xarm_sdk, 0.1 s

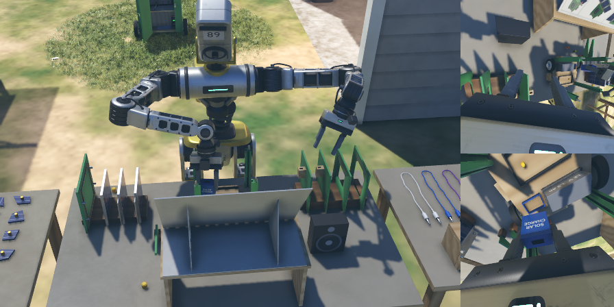R 435 -65 181, 29 -1 -96, 23 97 6, 50. L 446 341 328, 28 -41 -87, -23 -91 35, 57. Base. Camera 1763 -106 1334, -79 7 -61, 9 100 0
right.set_servo_cartesian([435.5, -64.7, 181.4, 176.5, 16.2, 165.6])
right.set_gripper_position(385)
left.set_servo_cartesian([446.4, 341.3, 328.4, 157.9, -20.6, -6.1])
left.set_gripper_position(440)
base.move(0.0, 0.0, 0.0)

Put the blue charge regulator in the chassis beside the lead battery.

right.set_servo_cartesian([436.8, -61.1, 144.2, 178.9, 19.0, 175.8])
right.set_gripper_position(282)
left.set_servo_cartesian([446.5, 341.2, 328.2, 157.9, -20.6, -6.1])
